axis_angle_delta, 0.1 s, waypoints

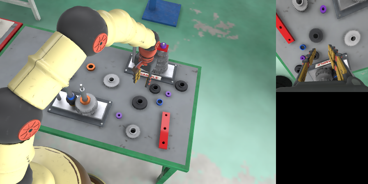R 648 -215 126, -2 1 -100, 29 96 0, 49. Base. Camera 31 -310 1007, 53 9 -85, 28 -96 7

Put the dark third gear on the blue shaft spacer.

position: 3.8 -5.0 -4.0; rotation: -0.37 -0.40 -0.84 1.7
base: 0.0 0.1 0.0
